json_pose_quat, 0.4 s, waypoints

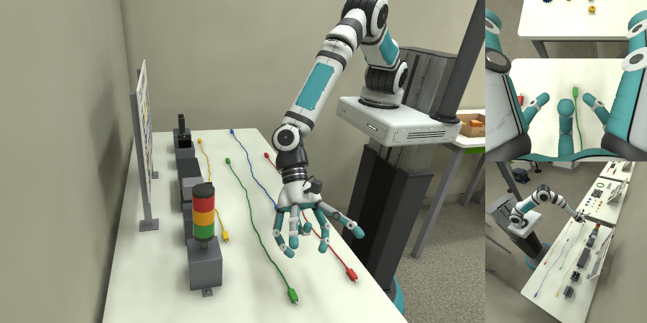R 553 507 129, 0 71 -71, 59 -57 -57, 103, tips 0 -119 127, 112 -36 129, 23 32 147, 12 -17 93, -37 -12 147. Base. Camera 838 958 597, -23 -86 -46, -97 24 5
{"arm": {"position": [0.553, 0.507, 0.129], "rotation": [0.363, -0.878, -0.287, -0.117], "gripper": 0.103, "thumb": [0.000, -0.119, 0.127], "index": [0.112, -0.036, 0.129], "middle": [0.023, 0.032, 0.147], "ring": [0.012, -0.017, 0.093], "little": [-0.037, -0.012, 0.147]}, "base": [0.000, 0.000, 0.000]}

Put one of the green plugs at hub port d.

{"arm": {"position": [0.587, 0.530, 0.043], "rotation": [0.364, -0.878, -0.287, -0.118], "thumb": [0.000, -0.118, 0.127], "index": [0.112, -0.036, 0.130], "ring": [0.012, -0.017, 0.094]}}
